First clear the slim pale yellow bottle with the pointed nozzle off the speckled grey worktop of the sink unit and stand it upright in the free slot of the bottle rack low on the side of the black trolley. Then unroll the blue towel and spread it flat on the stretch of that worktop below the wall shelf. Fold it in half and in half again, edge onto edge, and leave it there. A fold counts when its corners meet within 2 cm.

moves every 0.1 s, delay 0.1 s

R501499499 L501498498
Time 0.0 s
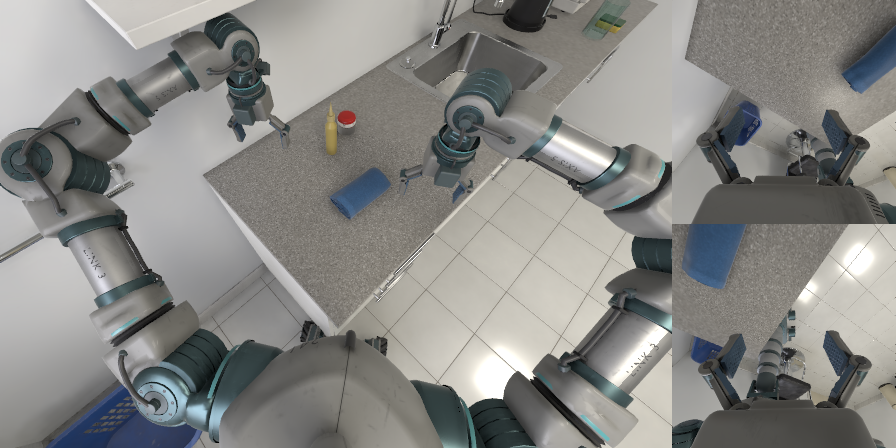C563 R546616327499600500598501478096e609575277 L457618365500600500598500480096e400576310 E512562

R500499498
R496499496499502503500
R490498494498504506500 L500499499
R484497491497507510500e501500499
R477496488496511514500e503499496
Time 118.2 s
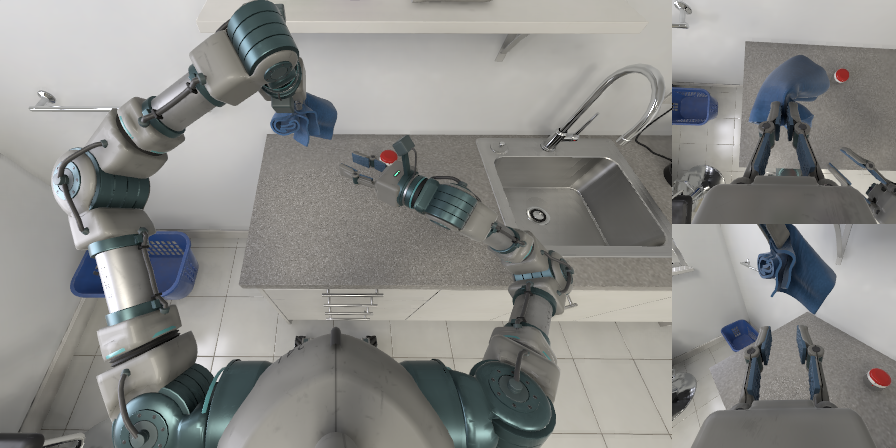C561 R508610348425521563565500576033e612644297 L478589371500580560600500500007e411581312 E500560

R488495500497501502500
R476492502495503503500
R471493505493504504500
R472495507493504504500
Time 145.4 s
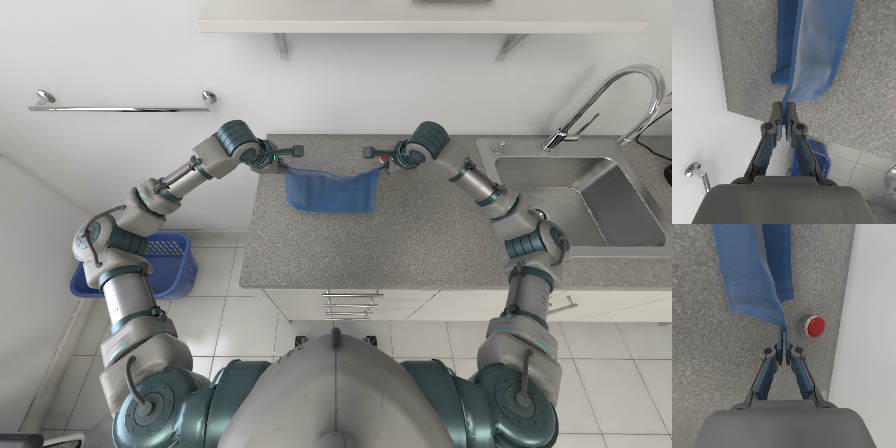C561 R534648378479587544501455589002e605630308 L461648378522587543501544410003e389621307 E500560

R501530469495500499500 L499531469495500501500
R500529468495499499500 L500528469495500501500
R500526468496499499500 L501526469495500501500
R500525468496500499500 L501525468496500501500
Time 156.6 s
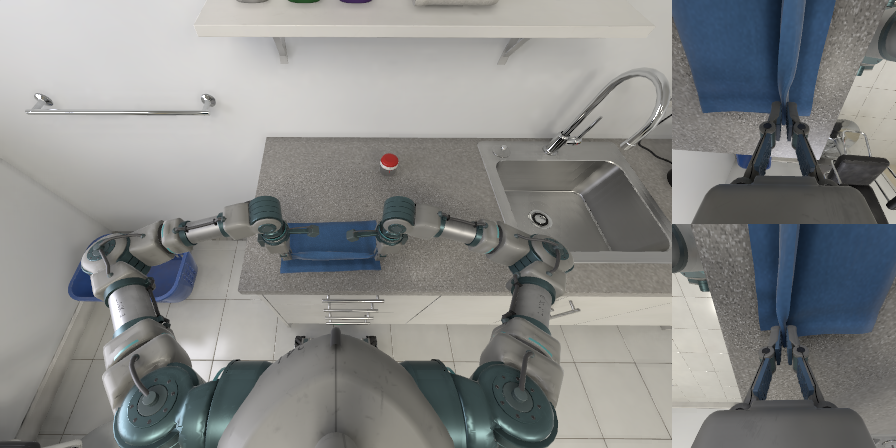C561 R531682327495600500494500600005e609637303 L464682326505600501506500400005e386633302 E500560

hold
L500499499
R500499499
hold
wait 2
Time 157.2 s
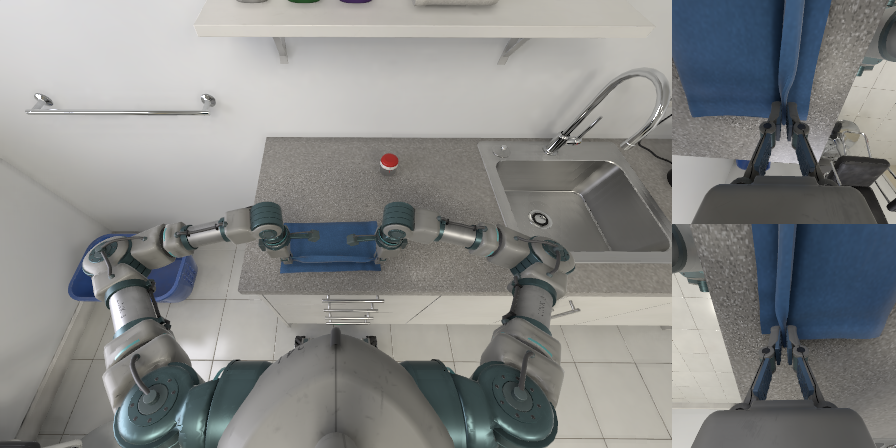C561 R531684326495600500494500600005e610638302 L464684325505600500506500400005e385634301 E500560

R500499500
hold
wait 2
R500499495500500500509 L500499496500500500510
R501498492500500500524 L501499493500500500525
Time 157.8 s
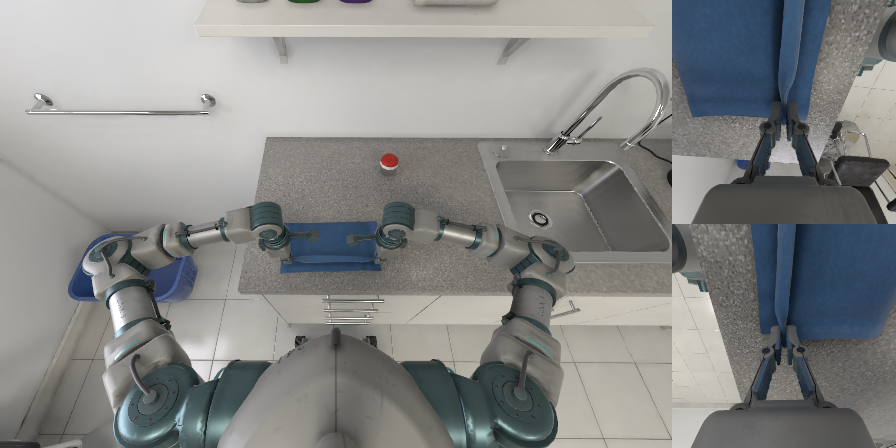C561 R531684326495600500494500600005e610638302 L464684325505600500506500400005e385634301 E500560

R501496490 L501497490
R501492490500501500518 L500492489500501500512
R502482492500508501500 L498481495501507500500
R504473496500515501500 L496470502501513501500
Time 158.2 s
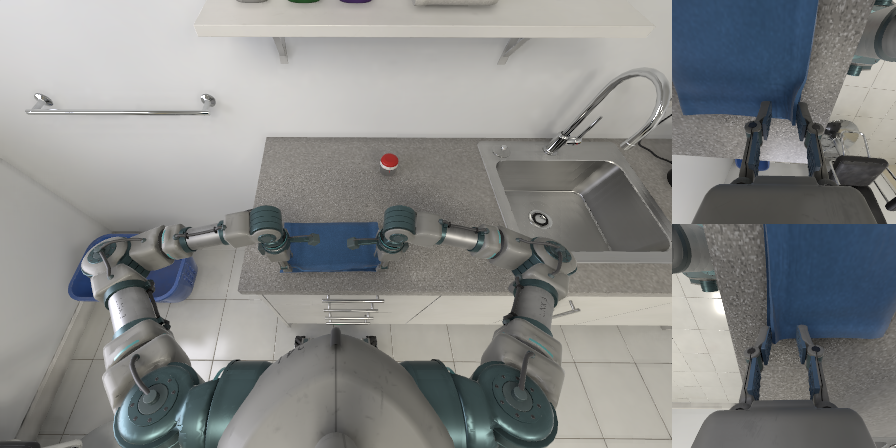C561 R531683322495600500494500600032e611638302 L464683322505600500505500400032e385634301 E500560

R507469498500517501500 L493468510500516501500
R512470498500518501504 L490471516500517501503
R517472498500518501500 L486476521500517501500
R521476499500518501500 L484481524500517502500
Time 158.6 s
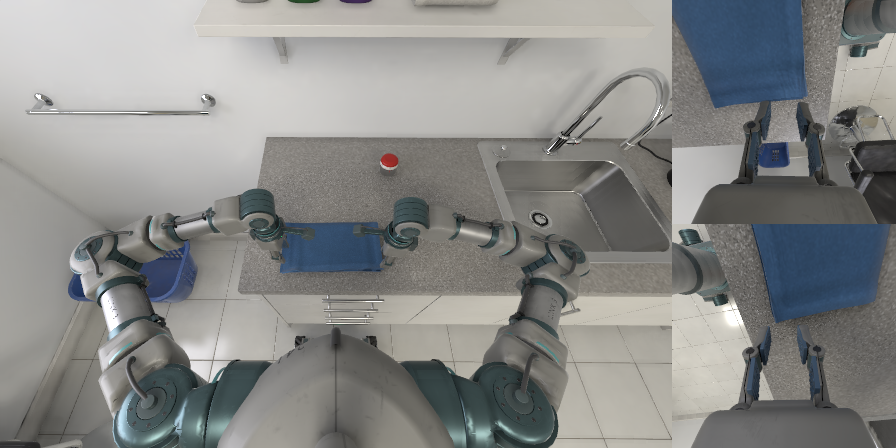C561 R533672321494600502515499599034e614633300 L462672325504600500486501401034e384628302 E500560

R524480499500518501500 L483485527501517502500
R527483499500518501504 L483487528501517502504
R529486500500518501500 L483490528501517501500
R528489500500516500500 L482492528501517501500
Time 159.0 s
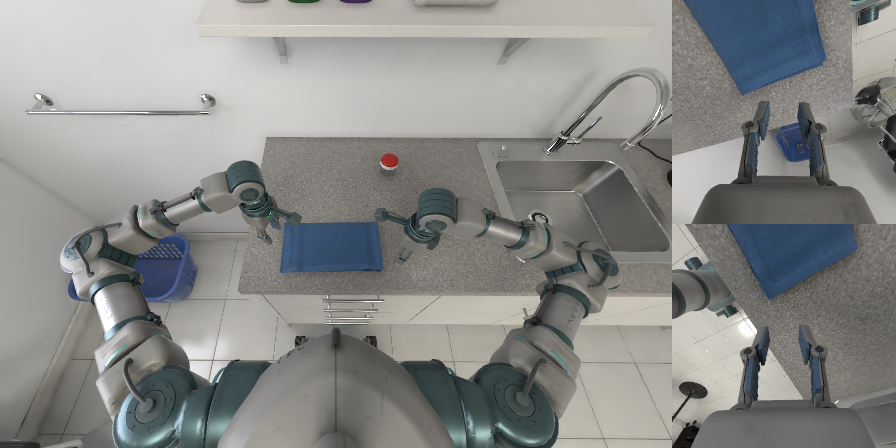C561 R545662321493600504545499590040e622628293 L454664338502600499459500409039e383624302 E500560

R518493500500510500500 L481494529502517502500
L483495527502516502500e504494504
L489497517501510501500e503495503
hold
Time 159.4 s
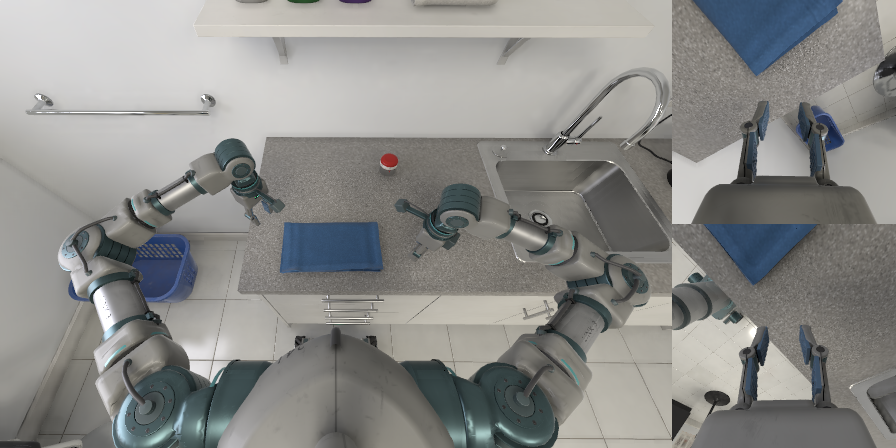C561 R552660322493600505558500581040e627626287 L446662350500600500438500422039e383622303 E500560

hold
hold
L500499499
hold
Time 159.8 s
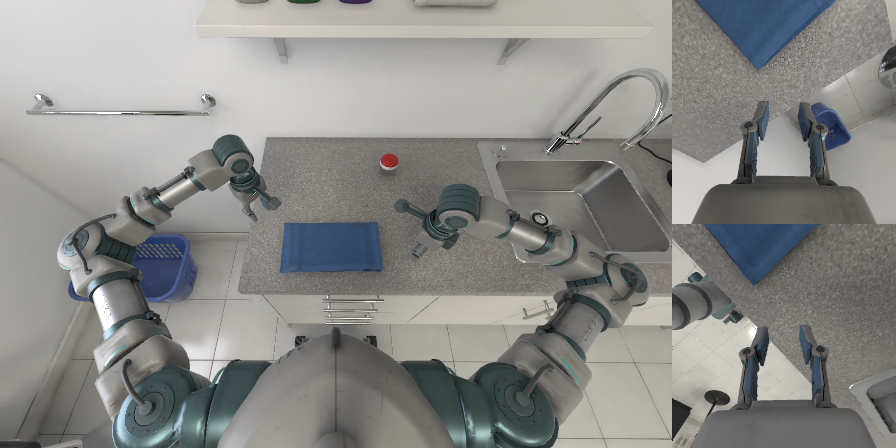C561 R552660322493600505558500581040e627626287 L445662352500600500435500424039e384621303 E500560

hold
L500499499
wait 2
R476499498499507500500 L507498501500506500500
R453499498499513500500e464503542 L514498502500512500500
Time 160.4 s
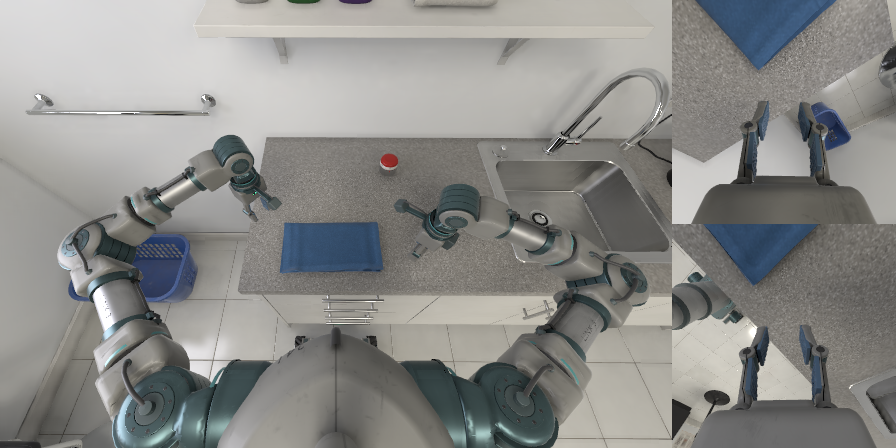C561 R552660322493600505558500582040e627626287 L445662352500600500435500424039e384621303 E500560

R443500499499515499500e454501548 L515500503500514500500
R442500499499516499500e453492544 L515502503500514500500
R443501498499515500500e451491538 L514503502500514500500
R444501498499515500500e449496533 L514504501501514500500
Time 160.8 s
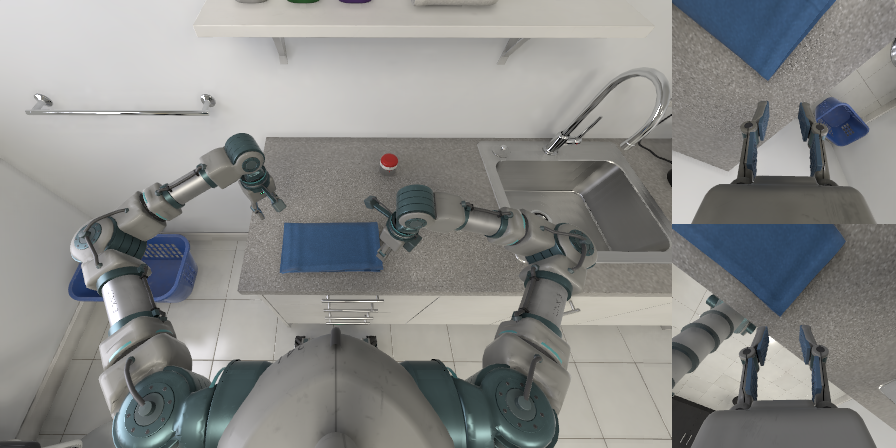C561 R530660321496600505574500567040e609625305 L452663353500600500422500438039e388622306 E500560

R444502498499516500500e445501529 L514507501501514500500
R444503498499516501500e445494524 L513509502500514500500
R444505498499515501500e448488519 L511511502500514500500
R446506498499515500500e447493514 L509512501500514500500
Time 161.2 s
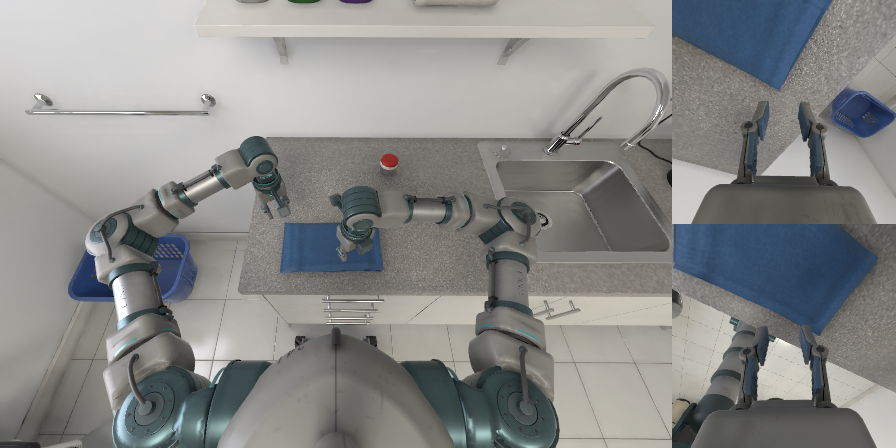C561 R506662321498600504587500548040e586622319 L458666355500600500410500456039e393623310 E500560

R446508498499515500500e447501510 L507513499501513499500
R446511498499516501500e447506506 L506514499501513500500
R447514499499516501500e448509502 L504515500500514500500
R451519499499515501500e451512498 L504514500500514500500
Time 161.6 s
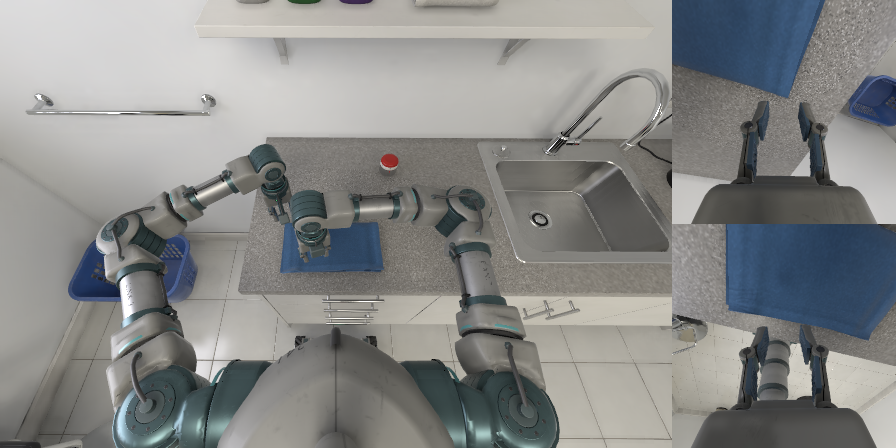C561 R483666321500600502596500527040e562621324 L461673355500600500403500475039e396626311 E500560

R458529498499515501500e458518495 L503515499500514500500
R468536498499514501500e469520494 L502515499501513500500
R484533499500509501500 L502517499501508500500
R496525500 L502520499
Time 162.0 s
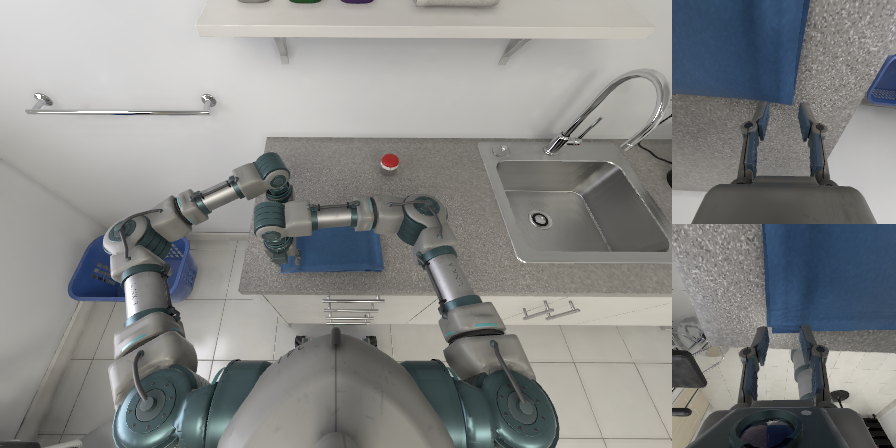C561 R466676320501600500600499508040e545627322 L462679356500600500400500493039e397629311 E500560

R502518500 L502519499
R502515500500500501500 L502515499
R502508499 L501508499
R502505499
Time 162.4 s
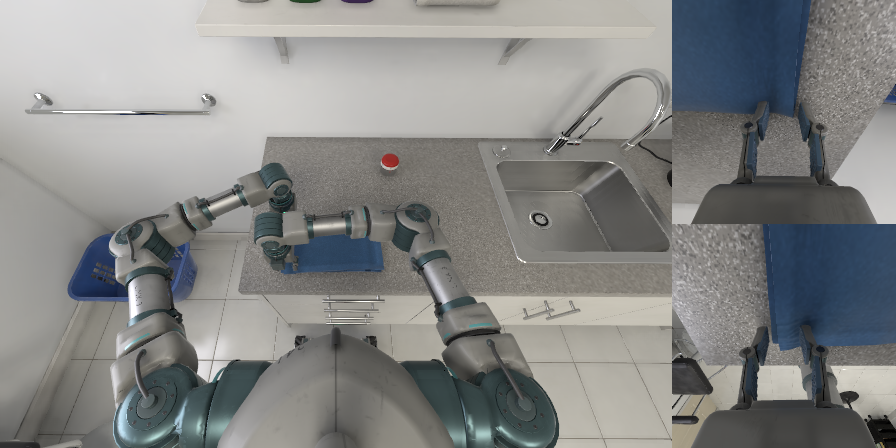C561 R463687320500600500600500502041e543632321 L462688356500600500400500498039e397632310 E500560

hold
hold
R500503500500500501490 L500502499499500501490
R501503500500500501490 L501502499499500501490
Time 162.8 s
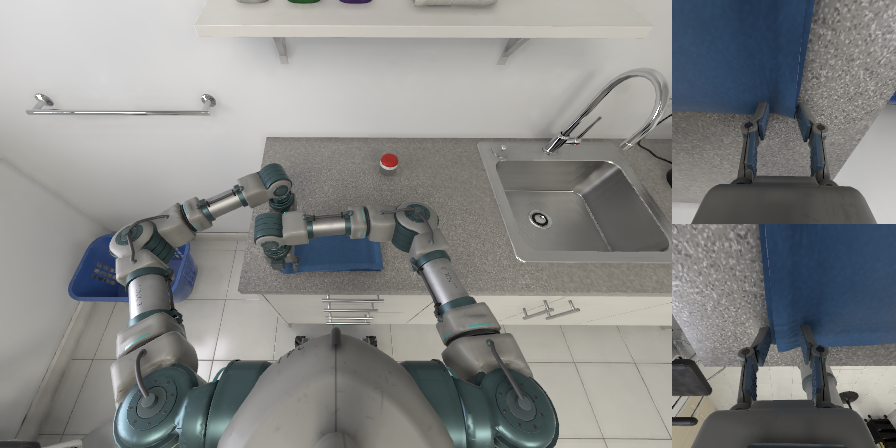C560 R463687321501600500600499502040e542632322 L462688356501600501400501498038e396633310 E500560

R502503500500500501490 L502502499500500501490
R503503499499500501490 L501502499500500501490
R503503499499500501490 L501503499500500501490
R503504500500500501490 L501503500500500501490
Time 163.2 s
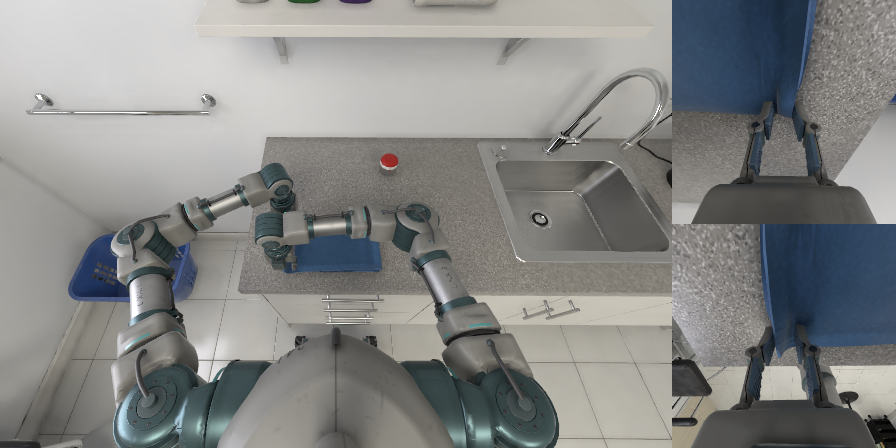C560 R464687321501600500600499502021e543632322 L463688356501600500400501498021e397633311 E500560

R504504500500500501490 L502504500500500501490
R504505500500500501492 L502504500500499501493
R504506500499500500494 L502504500500499501494
L501504500500500501495
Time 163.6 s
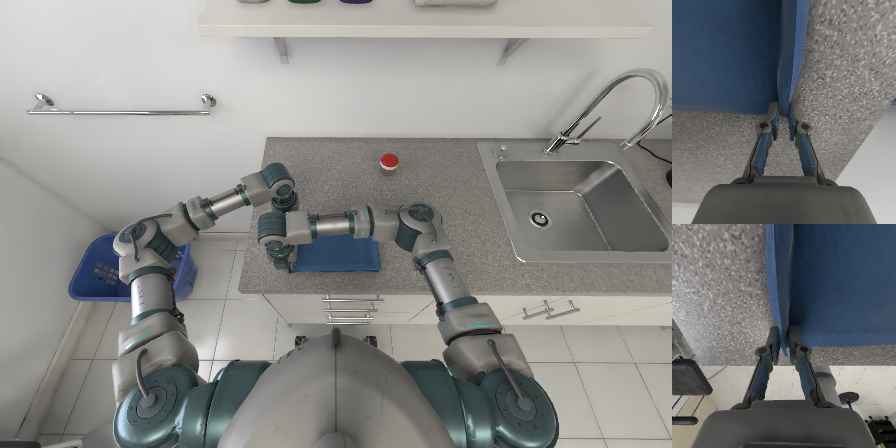C560 R465687321500600501600500502008e545632322 L464688357501600500400501498010e398633312 E500560

L501504500500500501495
L500504499500500501495
R504503500 L501502499
R511490500 L508489499
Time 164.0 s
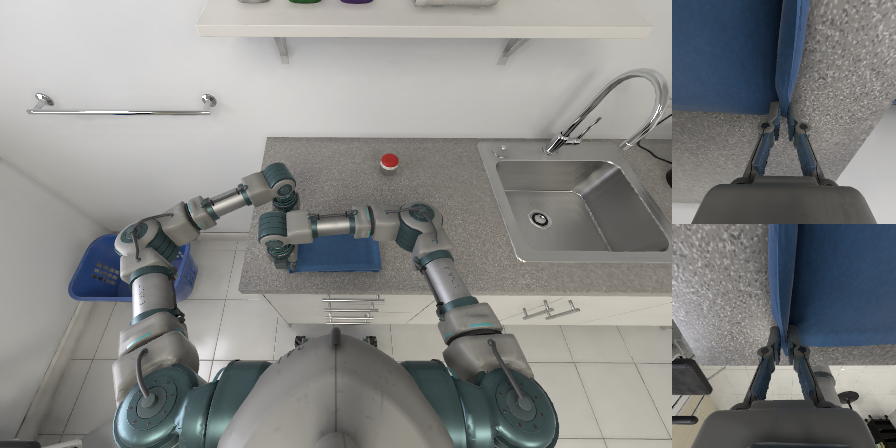C560 R465687321500600500600500502007e545632322 L465688357501600500400501498008e399633312 E500560

R520475500 L517475499
R525466500 L523466499
R527465498 L524465497
R527467497 L525467497e518483511
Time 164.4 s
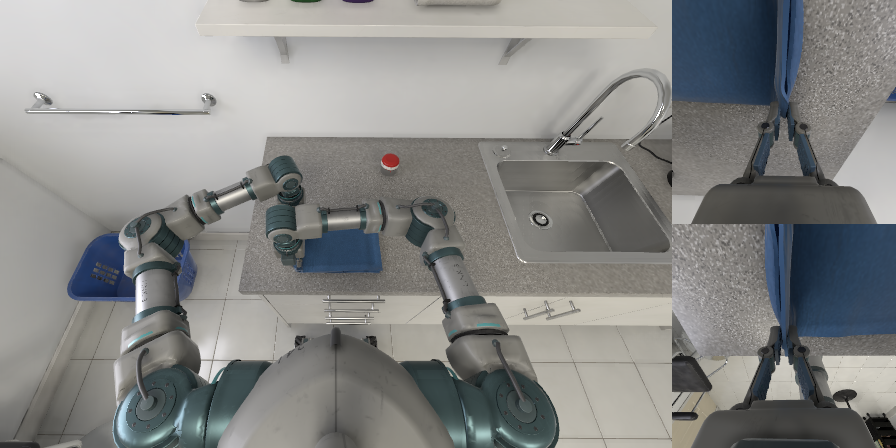C561 R472678321500600500600500502007e553628322 L471679355500600500400500498008e403629314 E500560

R528471498500500500500 L525470497
R530475499 L526474498
R532479499e529489499 L528478497
R533483499e530490498 L530482497
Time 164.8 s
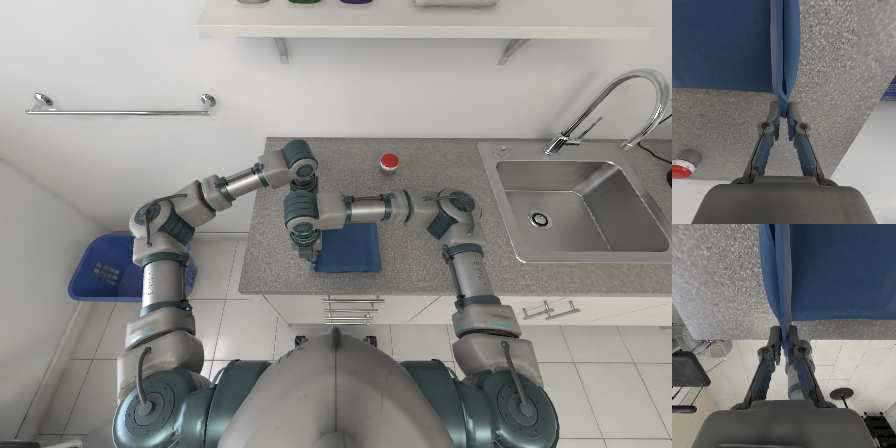C561 R482667320500600500600500502007e563623323 L479669355500600500400500498008e411623319 E500560

R534488499 L531486497
R534494499 L531493496
R533499499 L532498497
R532505498 L530505497
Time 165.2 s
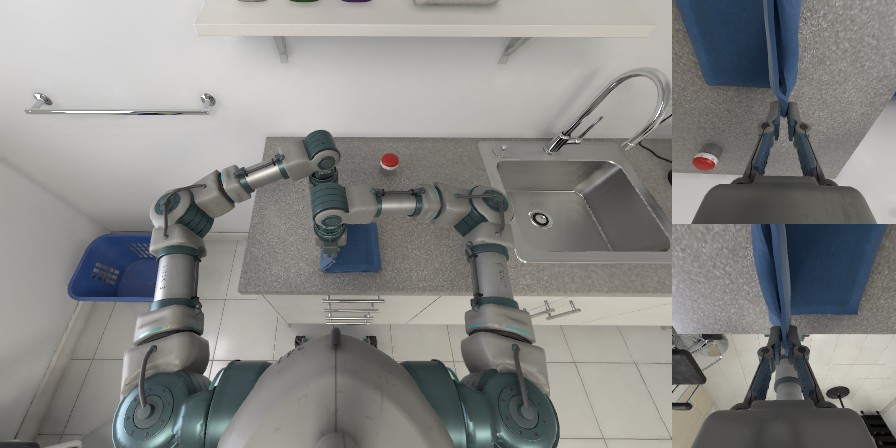C561 R496661320500600500600500502007e577619321 L492661354500600500400500498008e422620322 E500560

R530509498 L528509497
R527513499 L525514497
R524516499 L522516498
R521518499 L519518499
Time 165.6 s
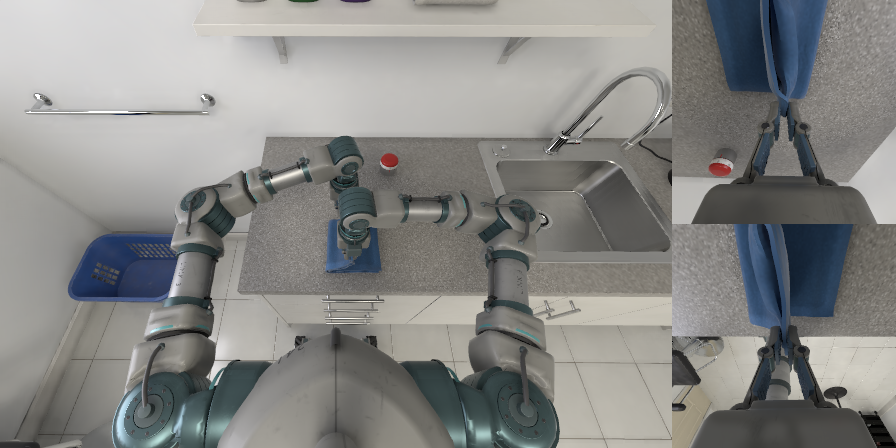C561 R510665320499600500600501502007e589622317 L505665353500600500400500498008e432622324 E500560

R519519499 L517518498
R516519499 L515519498e514508499
R515520499 L514519499e514506499
R513519499 L511518499
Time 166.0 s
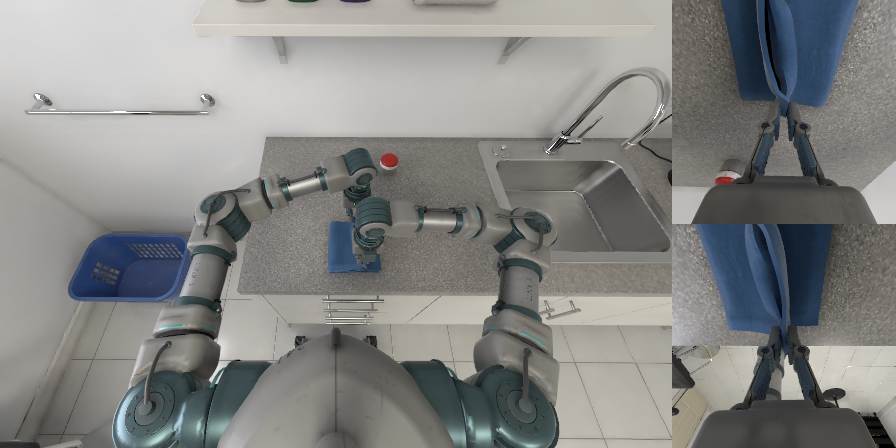C561 R518674320500600500600500502007e598627312 L513674353500600500400500498008e439626324 E500560

R511518499 L510517499
R506510499 L505510499
L501502499
hold
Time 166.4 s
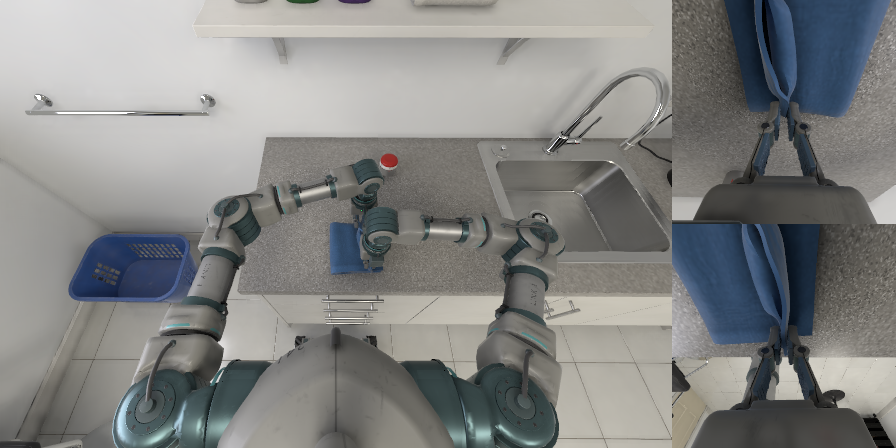C561 R523681320500600500600500502007e602631309 L517682353500600500400500498008e443629323 E500560

R498499499
hold
hold
hold
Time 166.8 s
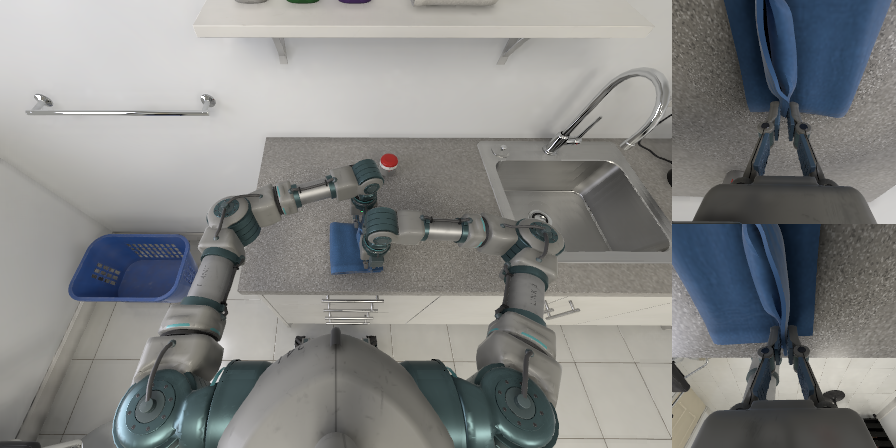C561 R523682320500600500600500502007e602631309 L517682353500600501400500498008e443629323 E500560

L498498498
R498499499
hold
hold
hold
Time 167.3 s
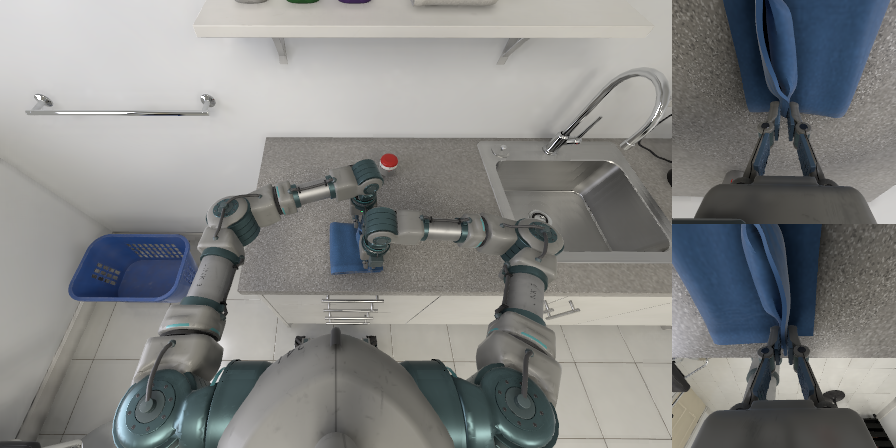C561 R523682320500600500600500502007e602631309 L517682353500600501400500498008e443629323 E500560

R503499499500500500511 L503499499500500500510
R506498500500500500527 L506498500500500500525
R509497500 L509497500
R511497500 L511496500
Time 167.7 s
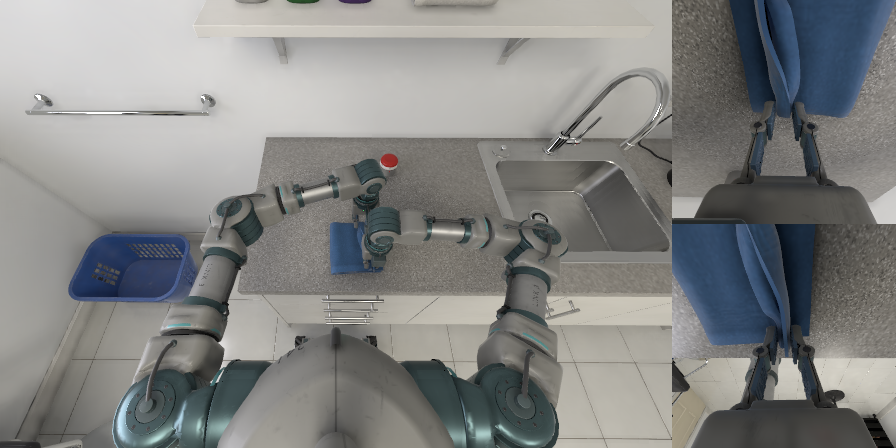C561 R525682321500600500600500502024e604631308 L519682354500600500400500498030e445629323 E500560

R515499500 L515499500
R519502500 L518502500
R521502501 L521502500
R521498501 L520497501500499500500
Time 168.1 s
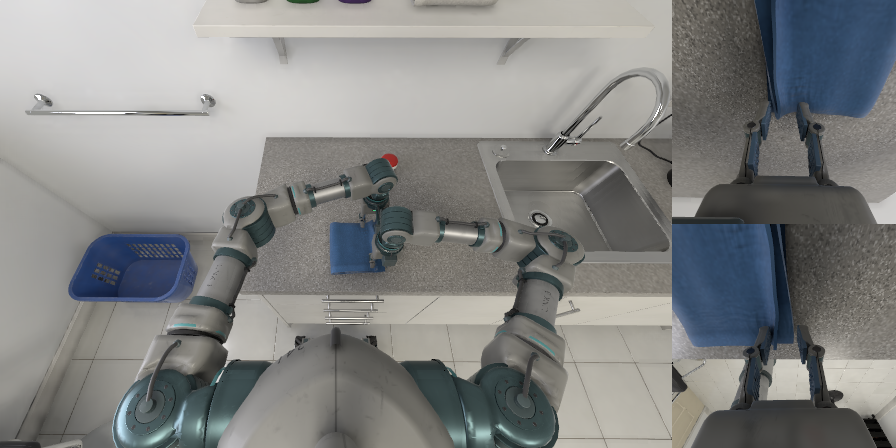C561 R532682321499600500600501502034e609631304 L527682354500600500400500498034e452629323 E500560

R516486500501498499500 L510477500500494500500
R511474500502496499500 L497457500501488499503
R508468500502496500500e509481495 L479452500501486499500
R509468499502496500503 L465457500500486500500e470481505
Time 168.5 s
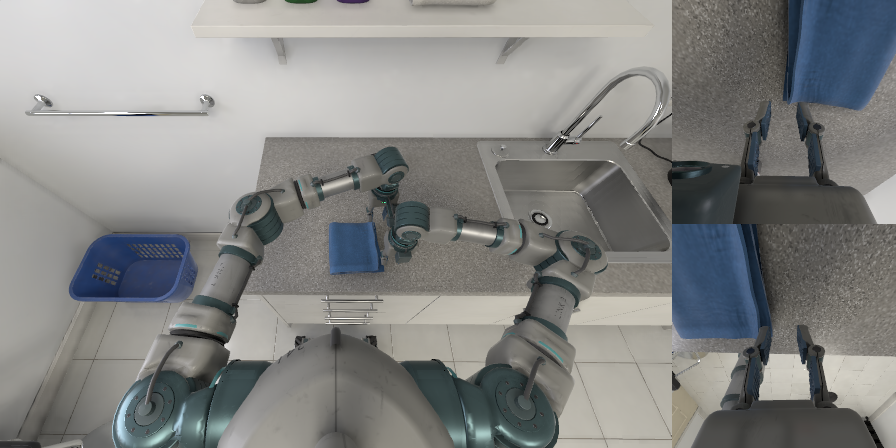C561 R539675322499600502600500506034e614627299 L528671355500600501401500486036e456624322 E500560

R512470499501495499500 L455466501499486500500e462485504
R515471500501495499500 L451473501499485500500
R518473500502496500500 L448479500499485500500e457489500
R521475499502496500500 L447483500500486500500e454484497
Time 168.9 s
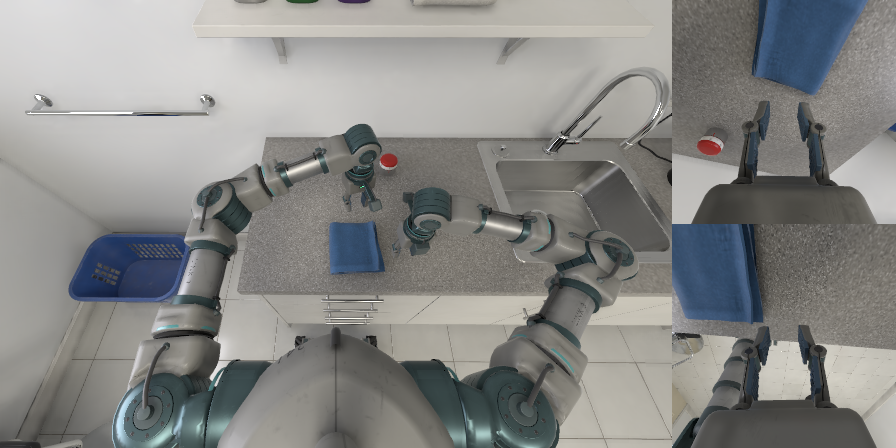C561 R545663322499600504599500513037e620620296 L510657356500600501406501465037e440618324 E500560

R524478498501496500500 L445486500500486500503e453488494
R525480498501496500503 L445489500499486501500e456495491
R527483499502496500500 L445490501499486501500
R529485499502496499500 L444492501499485500500
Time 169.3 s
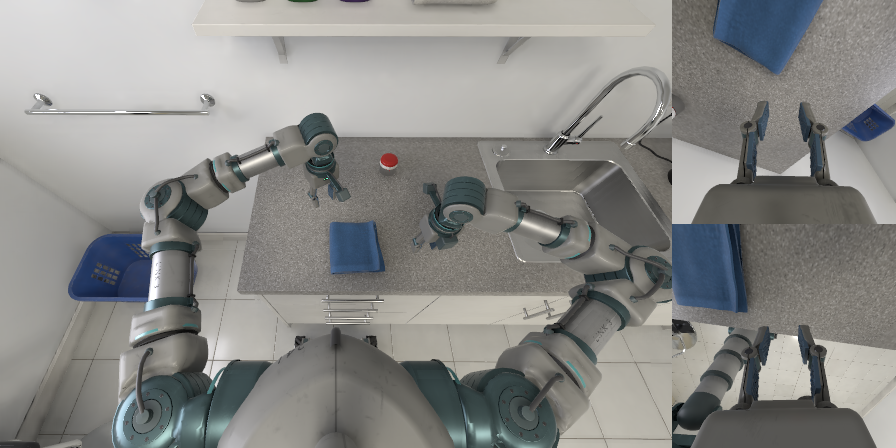C561 R556654322498600506598501519039e628616286 L488651356500600501416501446040e419613322 E500560

R529489498501496499500 L444495499499486500500
R527490498501496499500 L448495500499487500500
R517494498501497500500 L467496500500491501500e477485488
R506497499 L488498499500497501500
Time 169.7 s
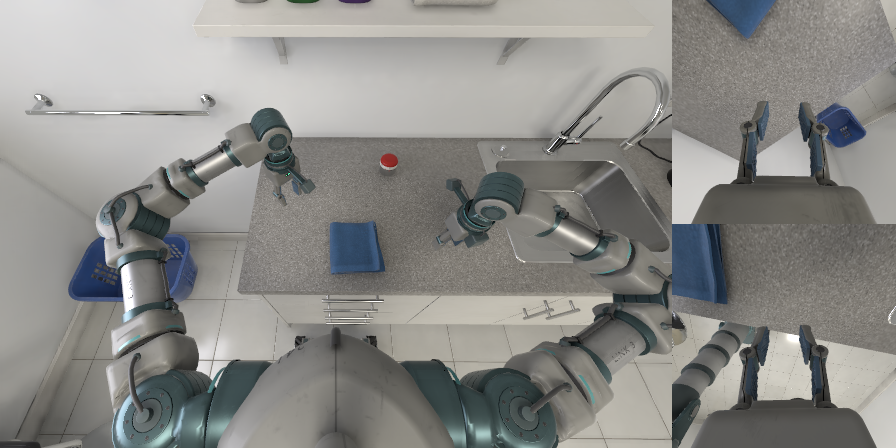C561 R569650321498600508597500525040e635614275 L466650357501600500428501430040e401614315 E500560

hold
hold
hold
hold
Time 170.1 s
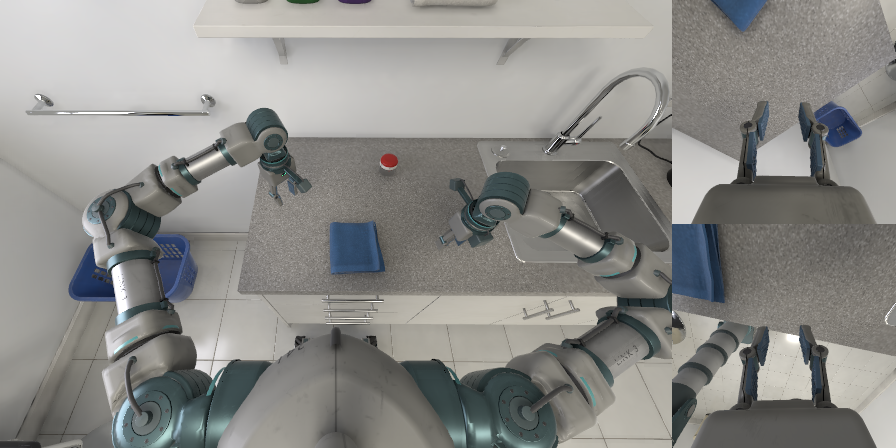C561 R569650322497600508597501525040e635614273 L465650357500600500429500430040e399610314 E500560

R498498498
hold
hold
hold
R483501498499502499500 L521502498500506500500
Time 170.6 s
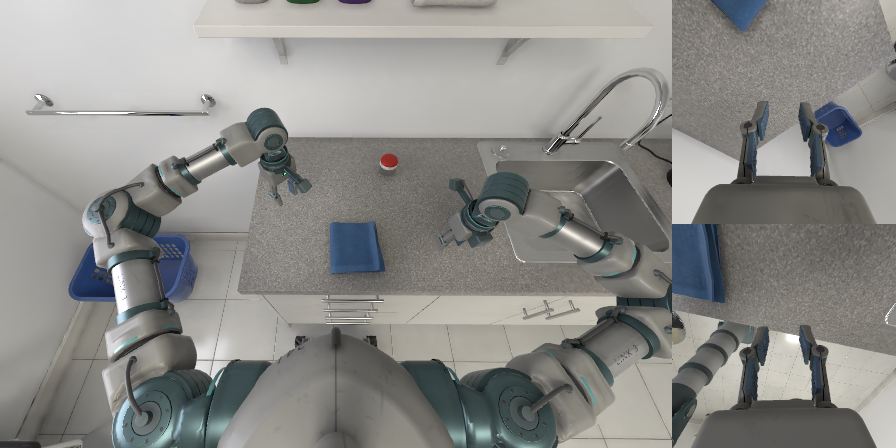C561 R569650321497600508597500525040e635614273 L465650357500600500429500430040e399610314 E500560

R467505496499504499500 L543506497500513500500
R462508497499504500500 L552509497500515500500
R463509497498504500500 L550509497500514500500
R464510496498504500500 L547509496500514500500
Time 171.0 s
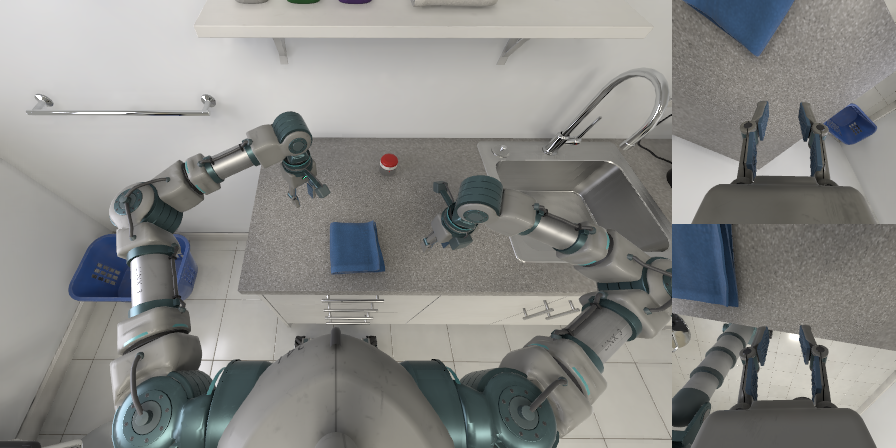C561 R559652321499600507598500521040e630615283 L480652356500600500419500441040e411611319 E500560

R466510496499504501500 L545509495501514499500e538503510
R469512496499503501500e479504524 L543511496501513499500e537502507
R471513496498503500500e480504522 L541512497501513499500
R472514497498503500500e478506521 L539513497501512499500
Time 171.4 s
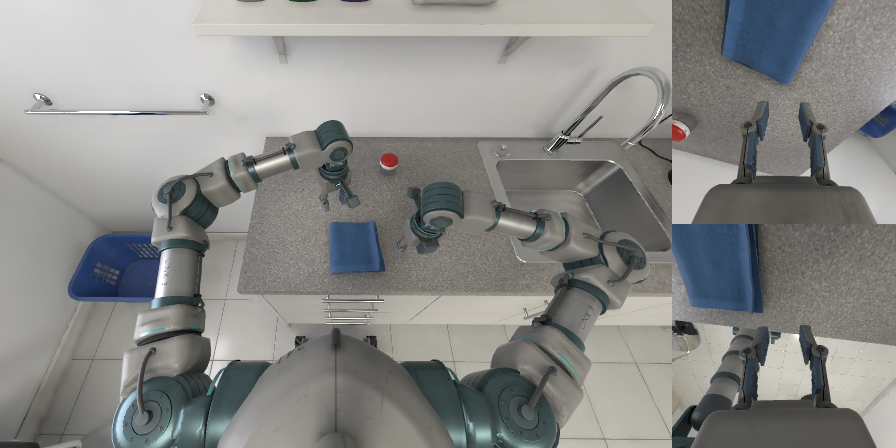C561 R544657319499600505599500515040e620616296 L500656355499600500409499459040e427612323 E500560

R475517497499503500500e482510517 L536515496500512500500
R479518497499503501500 L533517497500511500500
R482520497499503501500 L531519497501511499500
R486521498499503500500 L527521498501510499500
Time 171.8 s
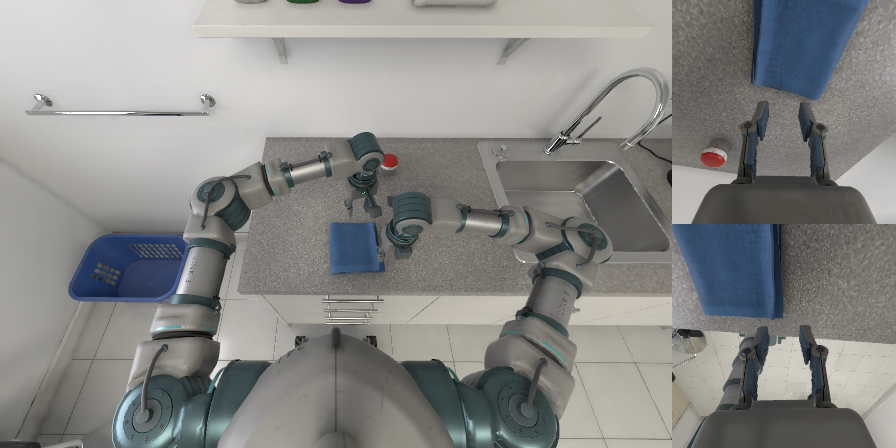C561 R534665319500600502599500510040e612620304 L516664354499600499403499476040e443615324 E500560

R489522498499503500500 L522524498501510499500
R494522499499503500500 L516526499501509499500
R498520499 L511526499500508500500
R503515499500501500500 L509519499500505500500
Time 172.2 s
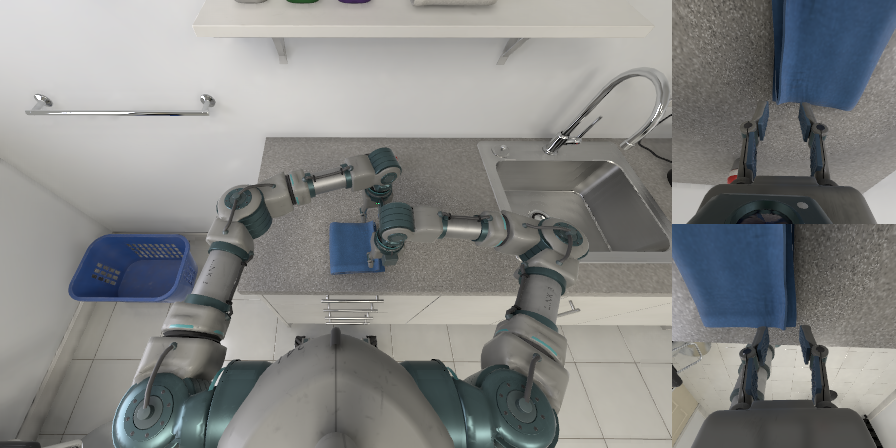C561 R529675319500600500600500506040e608626306 L527675354500600500400500491040e452621323 E500560

R507510499 L509511498
R510506499 L510506499
R511503499 L510503499
R510501499 L508501499
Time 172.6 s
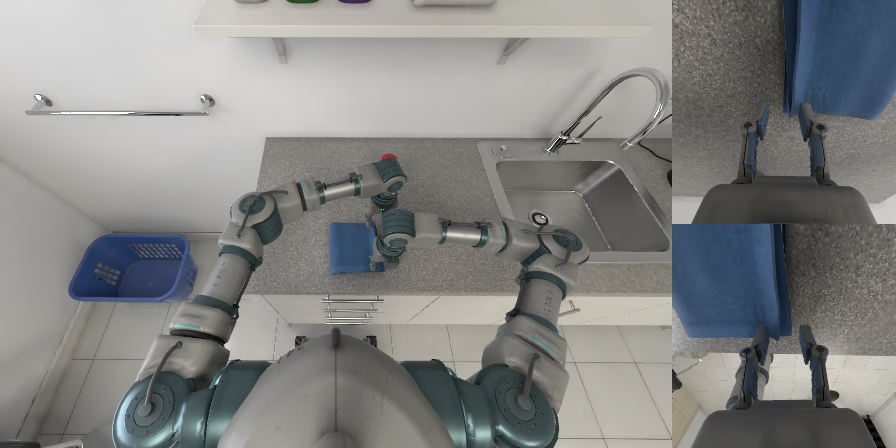C561 R532681319500600500600500505040e611629303 L531682354499600500400499495040e458624322 E500560

R507500499 L507501499
R503503499 L503503500
R500506500 L500505499
R499504499 L499504499
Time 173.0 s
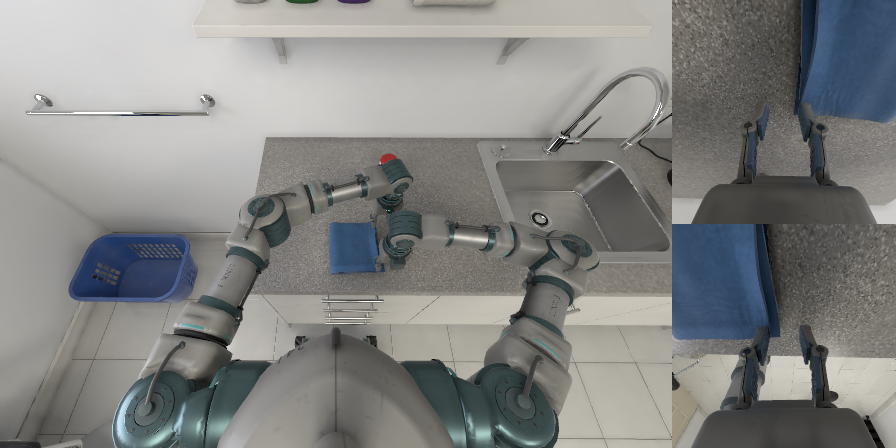C561 R536683319500600500600500505040e613629301 L534683354499600500400499495040e461625321 E500560

hold
R499499499
R499498499 L499497498
R500493499 L500493499
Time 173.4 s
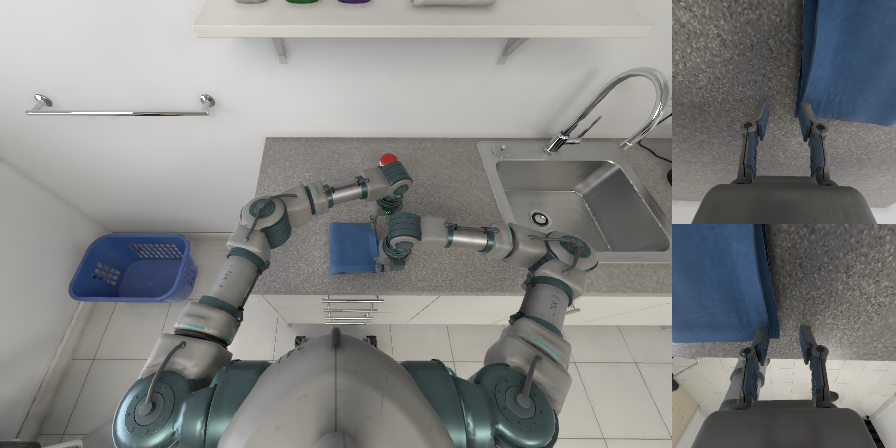C561 R536684319500600500600500505040e613630301 L534685354499600500400499495040e461626321 E500560

R502487499 L502487499
R505482499 L505481499
R508478500 L506476498
R508474500501499500500 L497465499500495500500e500480501
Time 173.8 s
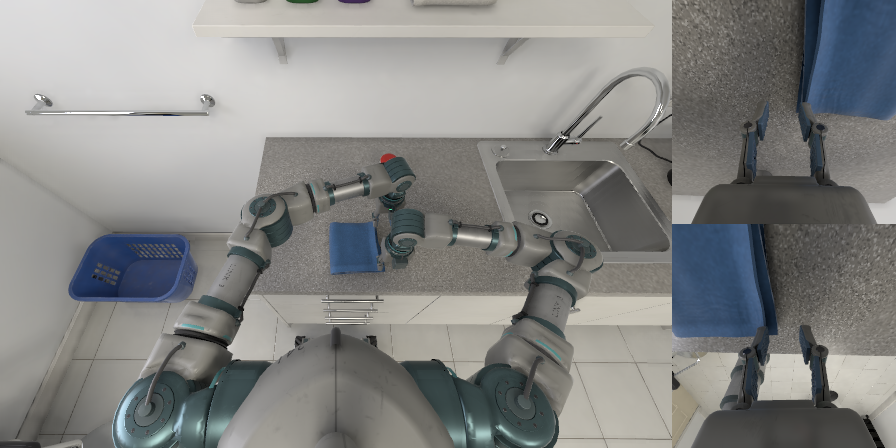C561 R537680319500600500600500505040e615628300 L536680354500600500400500495040e463623321 E500560

R507472499501497500500e508483495 L485456500500489500500e487475504
R507472499501496500500 L468458500500486500500
R510473500502496499500 L456466500500486500500
R512474500502496499500 L449474501500486499500
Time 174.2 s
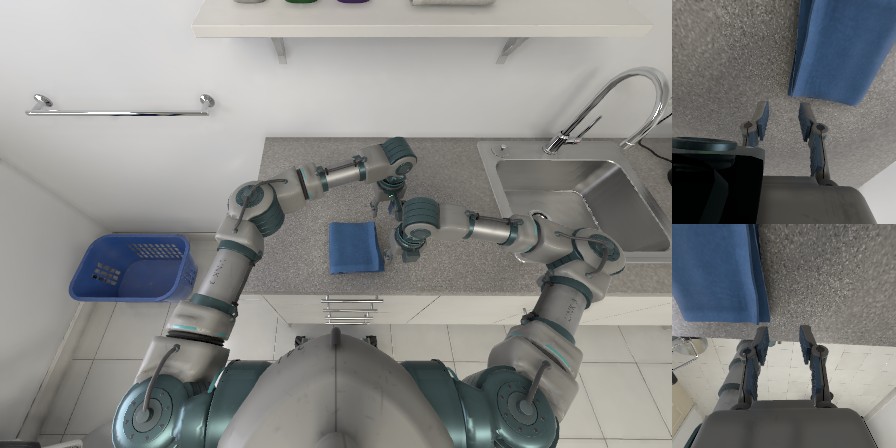C561 R541668319499600502600501508040e617621298 L530664355500600500402500482040e456614323 E500560

R515475501502496500500 L446480501499486500500
R518479500501496500500 L445484500499486500500
R521481500501496500500 L445486500499486500500e452494496
R523482501502496500500 L443489501499486501500
